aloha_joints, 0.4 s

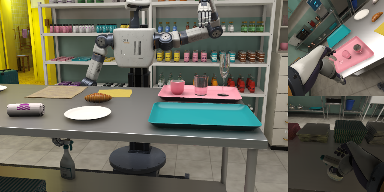R joints 1 20 17 59 74 -45 -32, 483 -380 559, 13 55 -82, 97 -23 0, 53, tips 15 11 123, 20 79 126, 4 78 125, -13 79 121, -29 77 110. L joints 44 105 5 108 109 -97 19, 340 453 1275, 0 0 -100, -100 0 0, 96, tips 15 12 123, 21 -106 124, 4 -106 125, -13 -107 122, -28 -104 102. Torso joints 668. Base. Camera 2134 417 1288, -96 -16 -24, -17 99 -1
[0.776, 1.841, 0.094, 1.882, 1.899, -1.698, 0.327, 1.00, 0.015, 0.012, 0.123, 0.021, -0.106, 0.124, 0.004, -0.106, 0.125, -0.013, -0.107, 0.122, -0.028, -0.104, 0.102, 0.022, 0.342, 0.289, 1.033, 1.285, -0.793, -0.564, 0.55, 0.015, 0.011, 0.123, 0.020, 0.079, 0.126, 0.004, 0.078, 0.125, -0.013, 0.079, 0.121, -0.029, 0.077, 0.110, 0.668, 0.000, 0.000, 0.000]

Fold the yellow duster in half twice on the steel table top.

[0.775, 1.842, 0.094, 1.882, 1.899, -1.698, 0.327, 1.00, 0.015, 0.012, 0.123, 0.021, -0.106, 0.124, 0.004, -0.106, 0.125, -0.013, -0.107, 0.122, -0.028, -0.104, 0.102, 0.022, 0.342, 0.289, 1.033, 1.285, -0.793, -0.564, 0.51, 0.015, 0.014, 0.124, 0.021, 0.079, 0.125, 0.004, 0.078, 0.125, -0.012, 0.079, 0.121, -0.028, 0.081, 0.109, 0.668, 0.000, 0.000, 0.000]
